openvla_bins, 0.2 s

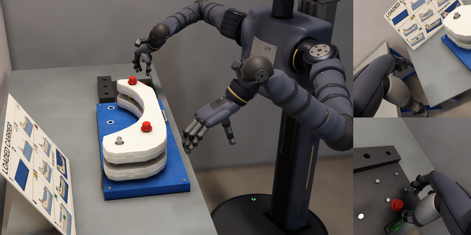R -142 -198 2106, 0 88 48, -66 -36 66, 43, tips 15 17 124, 24 76 125, 6 76 125, -10 40 66, -21 39 60. L 82 63 1247, -1 88 47, 98 -8 16, 96, tips 15 12 123, 21 -106 124, 4 -106 125, -13 -107 122, -28 -104 102. Base. Camera 903, 1 -88 -47

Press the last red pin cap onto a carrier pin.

128 133 130 128 128 128 115 128 128 128 128 128 128 128 128 128 128 128 128 128 128 128 128 128 128 128 128 128 255 128 128 128 128 128 128 128 128 128 128 128 128 128 128 128 128 128 128
